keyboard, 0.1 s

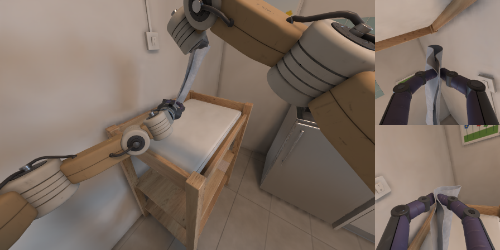R 36 -7 575, 16 6 99, 94 30 -17, 0, tips 0 -8 145, 0 4 144. L -52 229 532, 13 12 98, -93 -32 17, 0, tips 0 9 144, 0 -7 144. Head -10 33. Camera 1304, 0 55 84, 100 0 0

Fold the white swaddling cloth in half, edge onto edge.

R> d7 f10 w6 k2 j4 L> a7 f1 s1 k2 j3
